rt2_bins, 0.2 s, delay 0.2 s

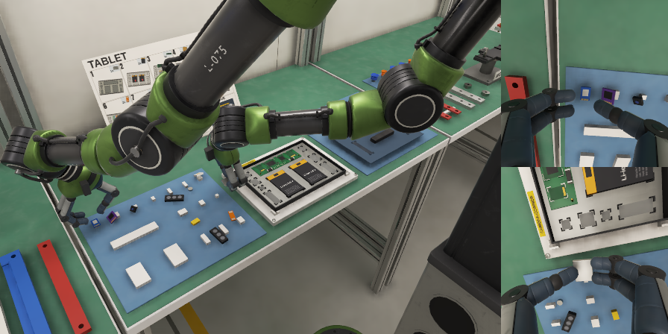R 457 88 42, 1 -16 -99, -99 11 -3, 16, tips 0 -17 129, 12 16 131, -12 16 131. L 549 413 32, 0 0 -100, 0 -100 0, 24, tips 0 21 129, 12 -20 131, -12 -20 131. Base. Camera -180 516 722, 61 -47 -64, -60 -80 2

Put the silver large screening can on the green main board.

0 131 94 127 138 130 134 253 128 128 128 128 128 128 128 128 128 128 128 128 128 128 128 208 128 128 128 128 128 128 128 128 128 128 128 128
